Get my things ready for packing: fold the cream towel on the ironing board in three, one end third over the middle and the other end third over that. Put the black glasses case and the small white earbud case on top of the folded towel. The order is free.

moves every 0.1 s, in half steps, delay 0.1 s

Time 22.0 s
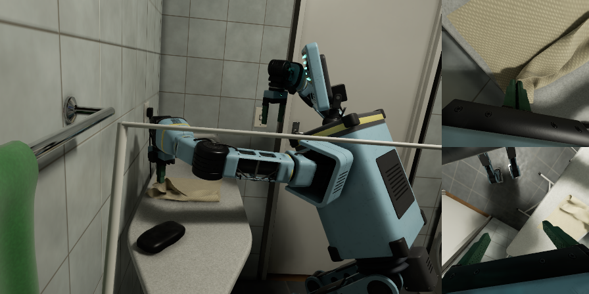C515 R558557569499600499433499426110e610528620 L452620527501600500571499430002e498571465

L496530502e498506502
hold
L500500500
hold
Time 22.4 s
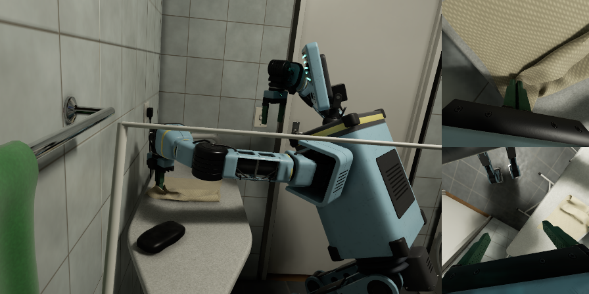C515 R558557569499600499433499426110e610528620 L452624527500600500572500431002e498572465

L500500500500500500532
hold
L500500502
L500500506
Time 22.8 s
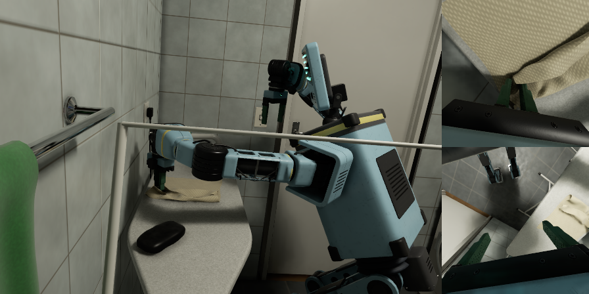C515 R558557569499600499433499426110e610528620 L452624527500600500572500431033e498572466

L500500508
L501500520
L500498538
L498480544
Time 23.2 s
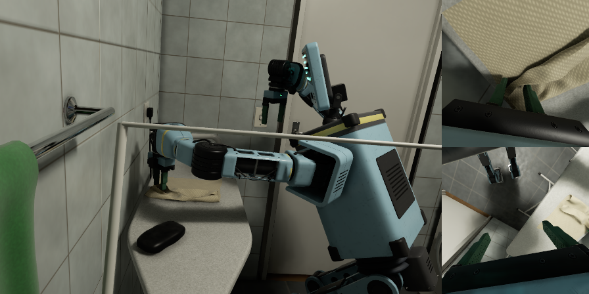C515 R558557569499600499433499426110e610528620 L452623532500600500572500431034e497572470

L500452542
L509432532500502500500
L523424523500504500500
L529442515500514500500
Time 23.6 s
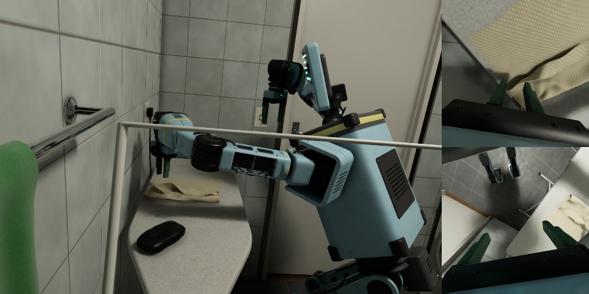C515 R558557569499600499433499426110e610528620 L454610539500600500571500430034e497567476

L529472515500528500500e504482498
L531494517498534500500
L539500520498536500500
L545500524500536500500
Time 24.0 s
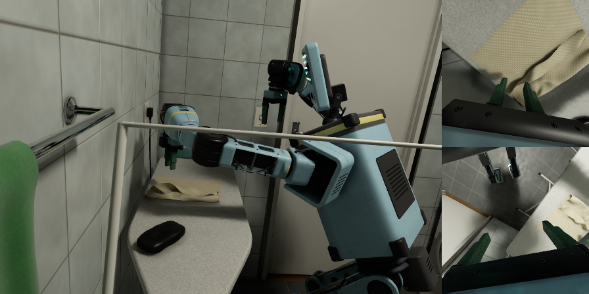C515 R558557569499600499433499426110e610528620 L461607543500600499553499415034e497565476

L549502524500536500500
L549504524498536500500
L547502526498536500500
L547502526500536498500
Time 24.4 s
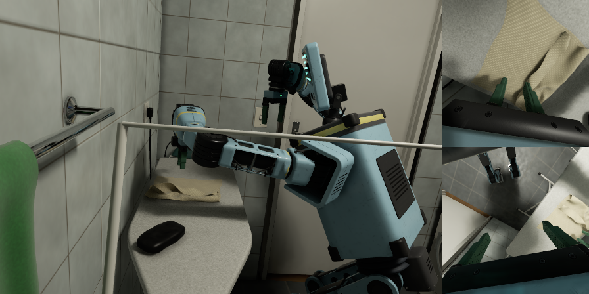C515 R558557569499600499433499426110e610528620 L473607549499600499524499403034e497565477

L549504524500536498500
L549504524500536500500
L547502526498536500500e501490516
L547500526498536500500
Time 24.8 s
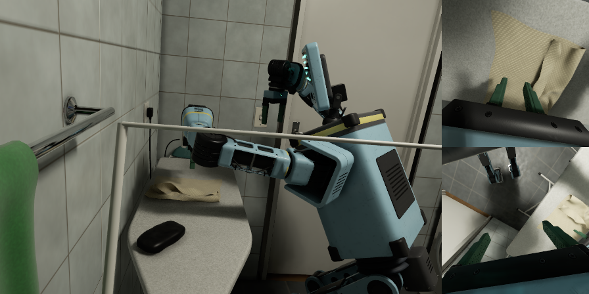C515 R558557569499600499433499426110e610528620 L484608555499600498496498400034e497565480

L549500526500538500500
L549502526500536500500
L547504524498536500500
L547504524498536500500
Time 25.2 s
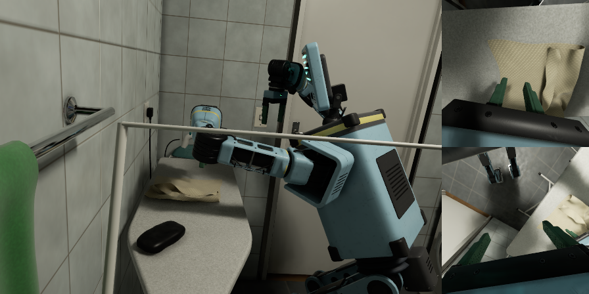C515 R558557569499600499433499426110e610528620 L493608560498600498471497404034e496564485

L547502526500536498500
L545502524500536498500
L543502522500536500500
L539508520500532500500
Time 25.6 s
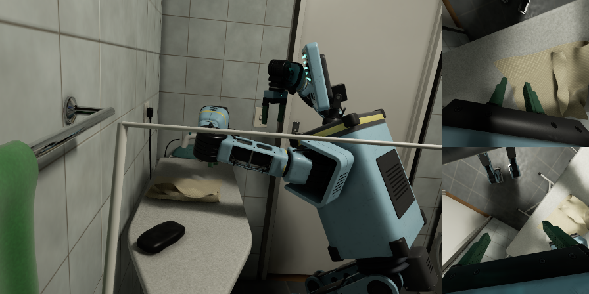C515 R558557569499600499433499426110e610528620 L503609565498600498446497416034e497565490

L535516518498528500500e501502518
L525528513498518500500e501506516
L514538509500508500500e498512508
L508534504
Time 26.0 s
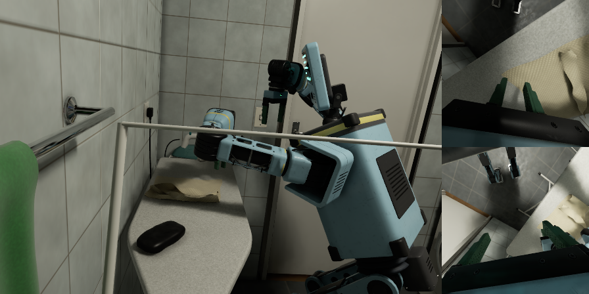C515 R558557569499600499433499426110e610528620 L509615568498600497434496425034e497566494

hold
L500504500
hold
R500500500500500500460 L500500500500500500521
R500500500500500500460 L492496494500496500500
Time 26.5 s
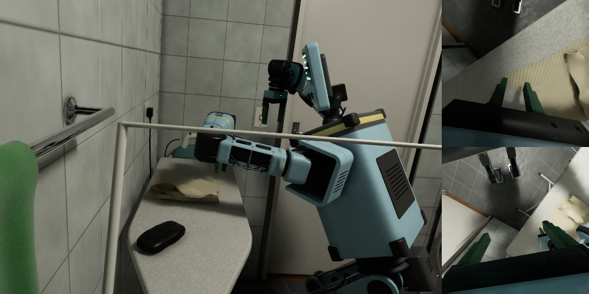C515 R558557569499600499433499426110e610528620 L509616568498600497435497425034e497567494

R500500500500500500460 L481488489500492500500
R494508494500496504466 L467478479500488500500
R483522489502490510500 L457472472502484500500
R471536481503482516500 L451472468502482500500
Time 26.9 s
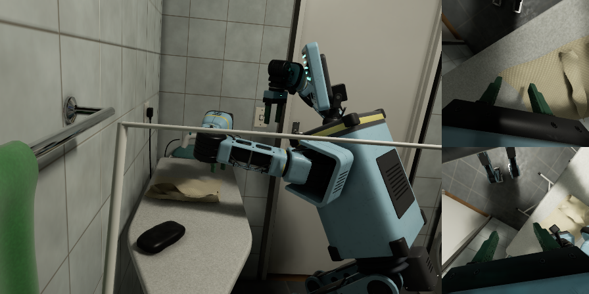C515 R557558568497600499435498424060e609529620 L504613565498600497440497420055e496566489

R463546476503476520500 L444474464500482500500
R461552474505474522500 L440478463500482500500
R459552474505474524500 L440482465500480500500e502492464
R457552472503474526500 L442488465500478500500e503492470
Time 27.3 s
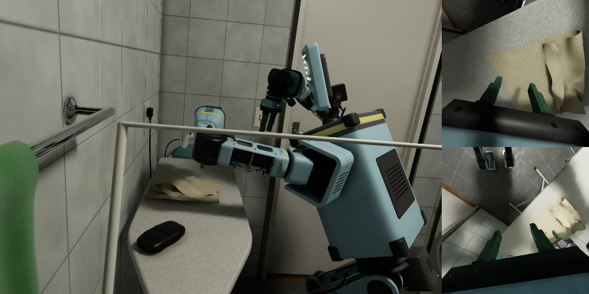C515 R548570562480598501452491413060e605534620 L490607556499600498454498411055e496565481

R459552472503472526500 L444494464500476500500
R459552470505472526500 L442500465502476500500
R459552470505474524500 L440504463502476500500
R459552470503474524500e486524501 L438506459500476500500
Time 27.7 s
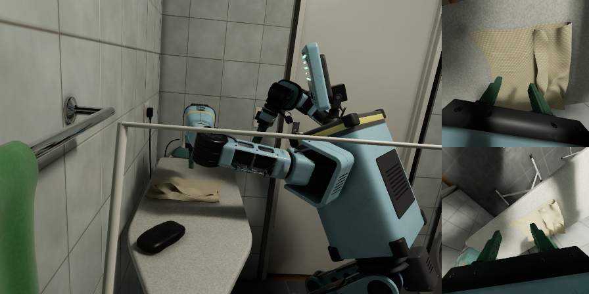C515 R540580557463593499471487405060e601540621 L479607549499600499469499405055e497566475

R459552470503472526500 L436506461500476500500
R459552470503472526500 L436506461502476500500
R461552470503474524500 L438504461502478500500
R461550470505474524500 L440504463500478500500e502496492
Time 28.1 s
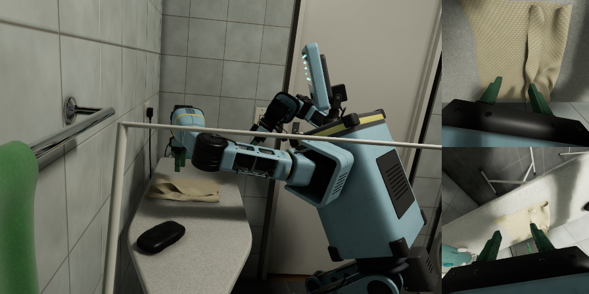C515 R530592550448585492493487401060e598547620 L465608540500600500486500401055e497567471

R461550468505474526500 L446506466500480500500
R461550470503474526500 L459504476500484500500
R461550470503472526500 L469504481500488500500
R461548470503474524500 L481502489
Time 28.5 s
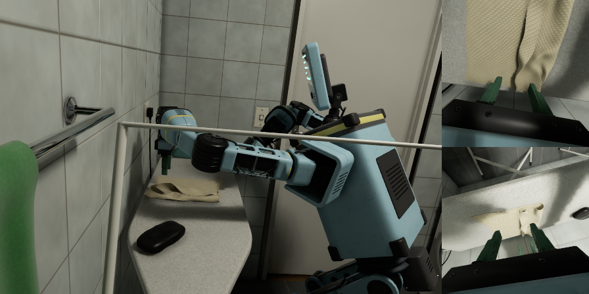C515 R520604542434573482518492402060e594555619 L454609533501600500501500400055e497567471

R463546470503476524500 L492500494500498502500
R469540475503478520500
R477530481503484516500
R486518491502490510500
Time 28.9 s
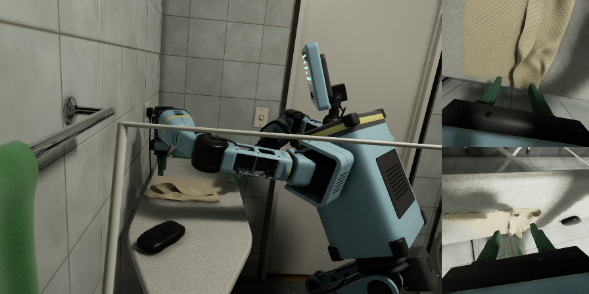C515 R514613537427563473535499406060e590564618 L453609533500600500502500400055e497567471

R494508496
hold
hold
R498500500 L502504500500500500489
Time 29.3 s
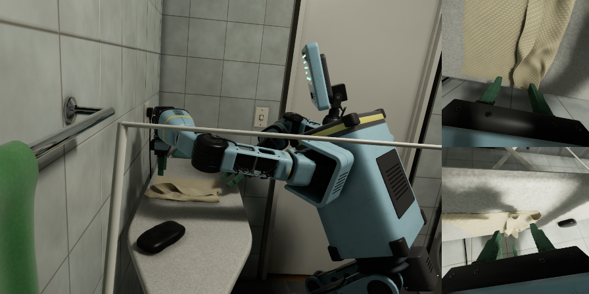C515 R513614536427562471536500407060e590565617 L453609533500600500502500400055e497567471

R484504495498500502500 L506518500
R471512487 L510532498
R463516482498500504500 L510540496
R461516482 L510540494
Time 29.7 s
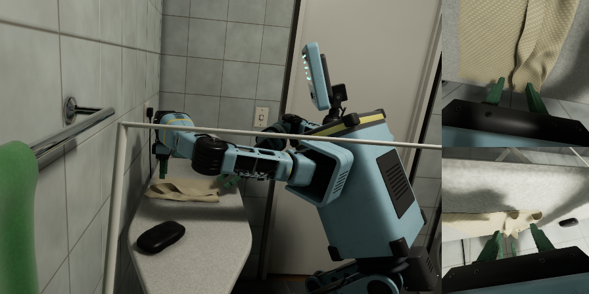C515 R507616534426560471536500407060e588568614 L454615532500600500502500400044e497570469

R469520487e487532479 L506536498
R480526493500500502500e494548492 L502532500
R488526499e496544496 L500530500
R492522500e498526496 L500526500e500504498
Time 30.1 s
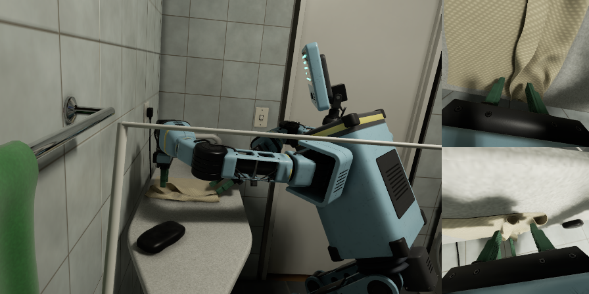C515 R502622532425559471537500407060e586576611 L455622532500600500502500400044e497573467

R498514498e500510498 L500516500
hold
hold
hold
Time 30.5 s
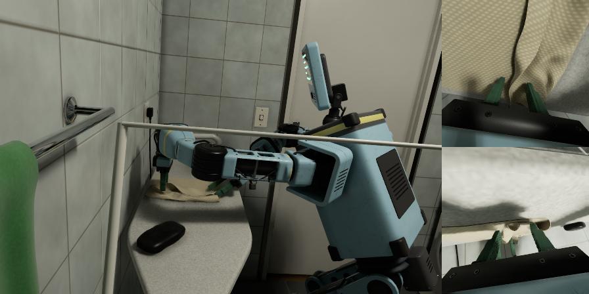C515 R502623532425559471537500407060e586578610 L455624532500600500502500400044e497573467

R500500502500502500494 L500500500500500500494
R500502506 L500500502
R500504506 L500500502500500500494
R500506506500498500494 L500500502
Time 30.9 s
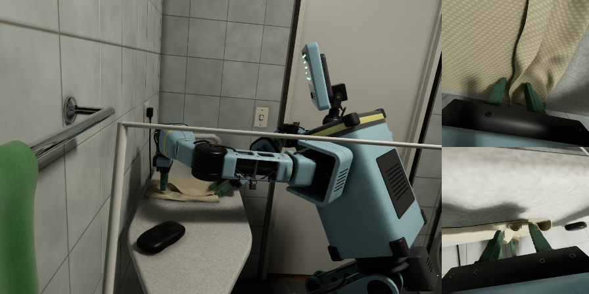C515 R502624533425559471536500407048e586578611 L455624532500600500502500400032e497573467

R498504504 L500500502500500500494
R498502506500500500494
R500502506 L500500502500500500494
R500502506500500500494
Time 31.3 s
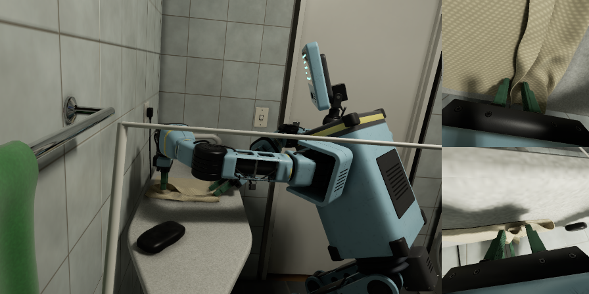C515 R502624534425559471536500407042e587578612 L455624532500600500502500400020e497573468

R500502506 L500502502500500500494
R500502506500500500494
R498502506 L500500502500500500495
R498502506500502500494 L500500502
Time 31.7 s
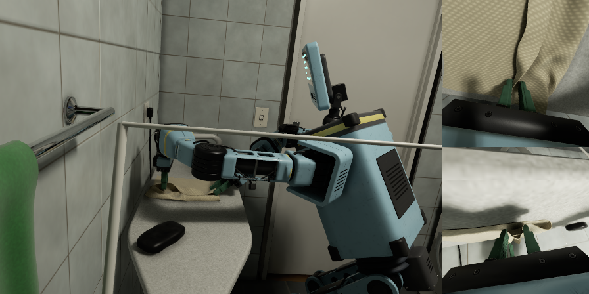C515 R502624535425559470537500407031e587578613 L455625533500600500502500400009e497573468

R500502506 L500500502500500500497
R500502506500500500494
R498502506 L498500502500500500497
R498502506502500498494
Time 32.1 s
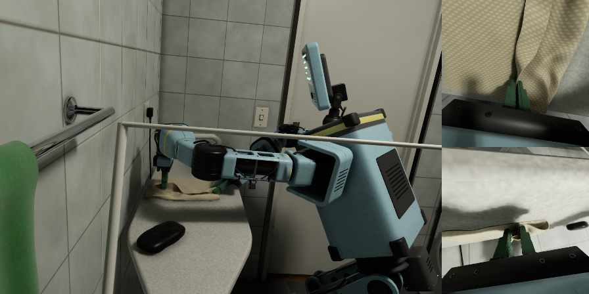C515 R502624536424558470536500407019e587579614 L455624533500600500502500400002e497573468

R500502506 L500502500
R500502506500500500495 L500502500500500500504
L500500500
R498502504500500500495
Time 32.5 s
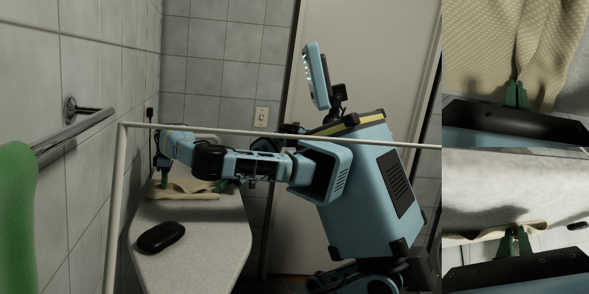C515 R502624537425558470536499407013e588578614 L455625533500600500502500400002e497573468

hold
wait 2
R500502500502500500497
R500502500502500500504
hold
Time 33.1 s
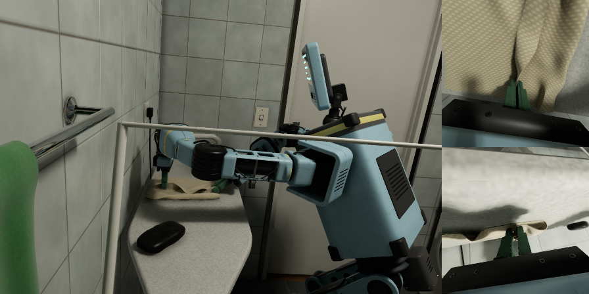C515 R502624537425558470536500407010e588578614 L455625533500600500502500400002e497573468

R500502502500500500504
hold
R498502500500500498504
hold
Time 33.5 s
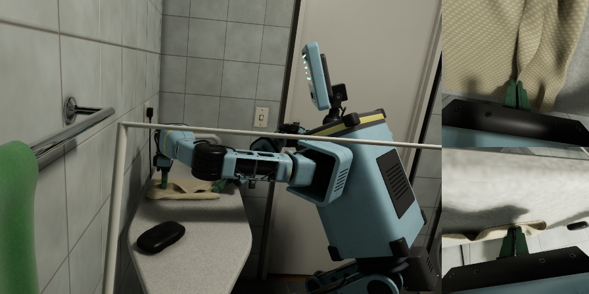C515 R502624537424558470537500407003e588578614 L455625533500600500502500400002e497573468

R500502500502502500504
hold
R500502500500500500500
hold
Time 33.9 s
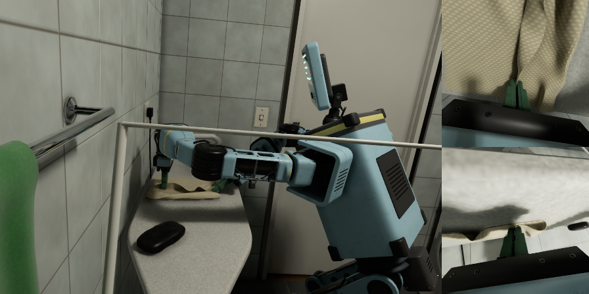C515 R502624537424558471536500407003e588578614 L455625533500600500502500400002e497573468

R500494498496500498500 L500492498498500498500
R502476494492500496500 L500476494494500498500
R501460488486500497500 L500462490492500500500
R503454480482500495500 L499456484490500500500
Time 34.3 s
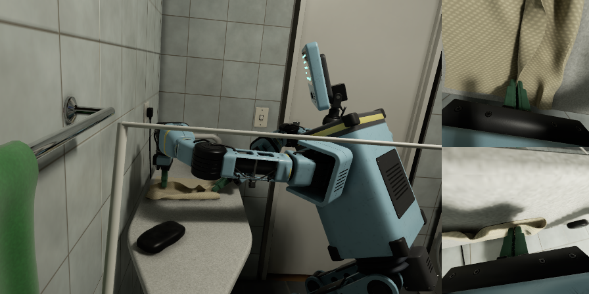C515 R502620536425558467536494407003e588576615 L455620532500600497502497400002e497571469

R505456474480500495500 L499460478486500501500
R503462470478500495500 L499464470484500499500
R502468464476500495500 L498470464482500499500
R504472458476500493500 L498474460482500501500
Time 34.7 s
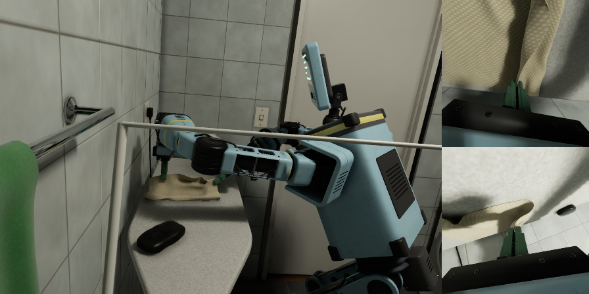C515 R503611529428555458535477409003e588576614 L455612526501599485502485401002e497568470

R504476458478500495500 L500478458484500501500
R502482466480502497500 L498480460486500499500
R503488478486500497500 L499486472488500499500
R502494490 L499494488
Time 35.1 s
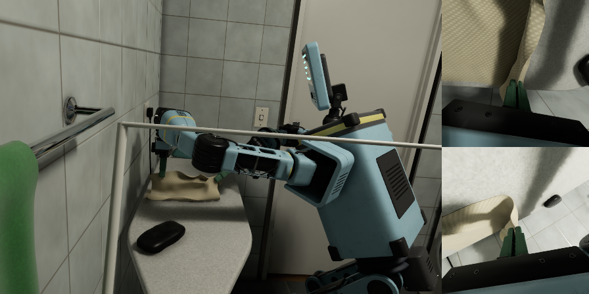C515 R503607522429550451534463413003e586579612 L455607517501597475502475403002e498566469

hold
hold
hold
hold
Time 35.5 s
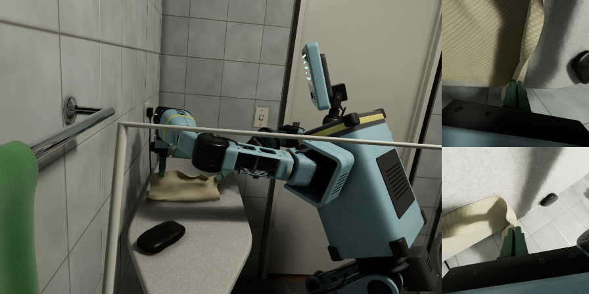C515 R503607522429550450534462414003e586579611 L455607517501597474502474403002e498566469

hold
R502514500 L500514504490500500500e499490516
R502526498498500498500 L500528506482500501500e495484532
R502532500496500498500 L498534510478500501500e496486540
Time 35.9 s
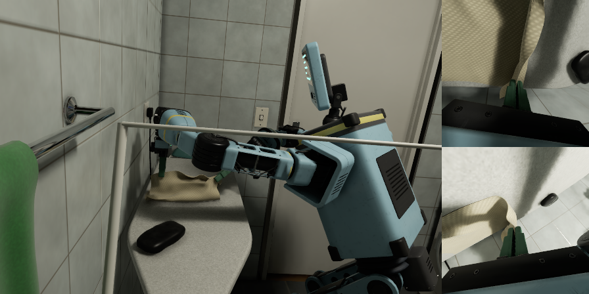C515 R503610521429551450533462414003e586581611 L455610518501595468502468405002e497564472

R502530500496500498500 L498536510478500501500e496490544
R502530502 L499534512480500499500e498492546
R502530506502500500500 L499530514486500499500e500494540
R500528510504500500500 L499526520492500500500e500500534
